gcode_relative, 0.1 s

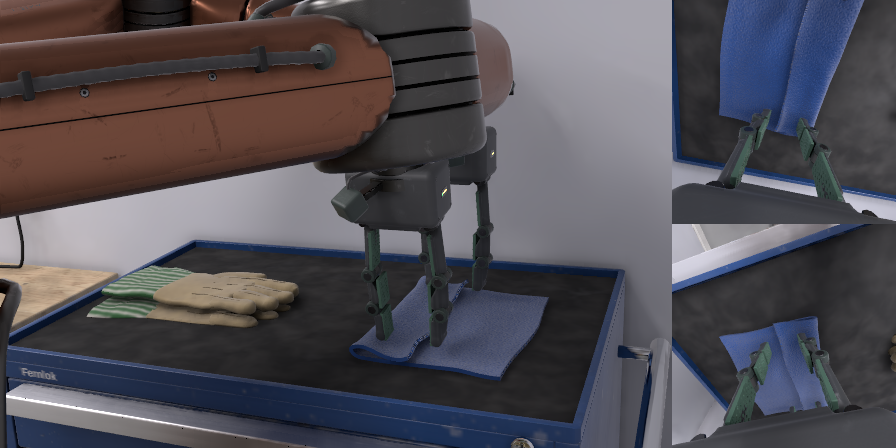R 608 122 1001, 10 9 -99, -69 72 0, 49. L 740 254 1000, 0 0 -100, -69 72 0, 48. Camera 219 -660 1345, 35 90 -26, 92 -38 -5

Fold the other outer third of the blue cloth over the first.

T1 G91 G1 X5.8 Y-6.4 Z4.8 A0.6 B-0.4 C-1.0 S48.6
T2 G91 G1 X6.4 Y-6.4 Z5.4 A0.8 B-1.0 C-1.0 S47.9
